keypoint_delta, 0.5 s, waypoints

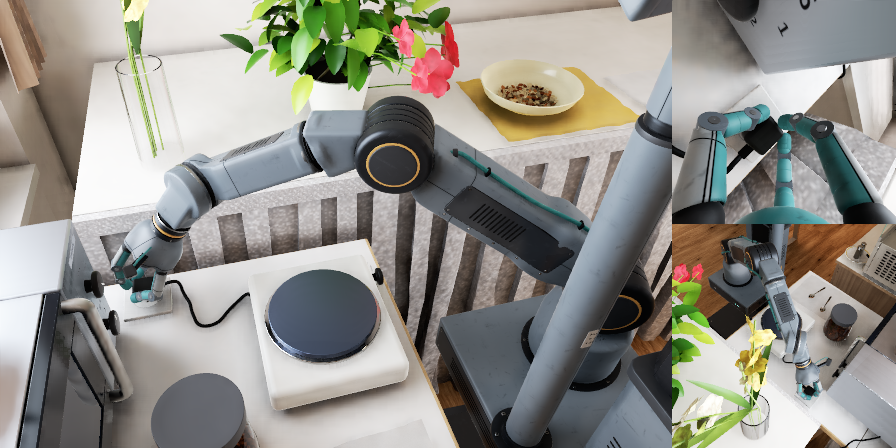R -360 714 628, -59 80 -8, -58 -36 73, 20, tips 0 -27 145, 1 0 144, -22 13 146. Camera 767, 0 67 74, 100 0 0

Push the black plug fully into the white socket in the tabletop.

R501500499502503496495498507t500495500i504502500m496502500
